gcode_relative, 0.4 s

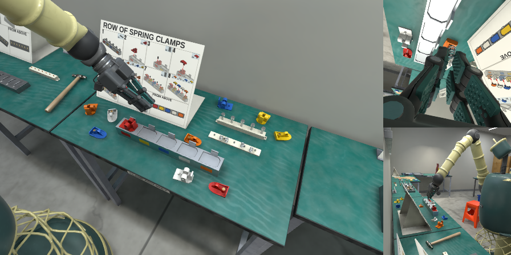R 649 -134 158, 28 -59 -76, 91 42 1, 10. Base. Camera 377 -571 637, 48 42 -77, 67 -74 1

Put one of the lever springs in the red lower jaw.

G91 G1 X-45.1 Y61.5 Z-44.2 A0.0 B0.0 C-6.5 S6.1
